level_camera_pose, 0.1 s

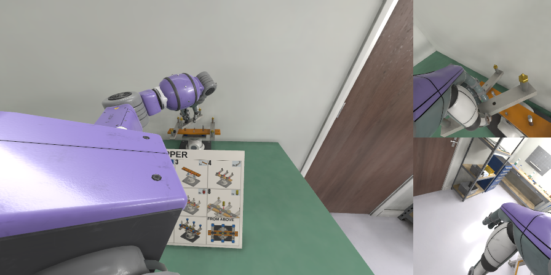R 460 40 -347, 0 100 0, 96 0 29, 96, tips 15 -12 123, 21 106 124, 4 106 125, -13 107 122. L -79 289 648, 6 99 16, 88 2 -47, 21, tips 14 -29 124, 24 -64 125, 6 -64 125, -10 -43 56. Base. Head 63 32. Camera 516, 0 52 85, 100 0 0
R615510163500600500596500529096t500500500i500500500m500500500r500500500 L480572412506599516588502453021t500500500i500500500m500500500r500500500 B500500500 E500500

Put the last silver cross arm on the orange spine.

L481574415503598517594503467006t502480493i498510496m500510496 E499500
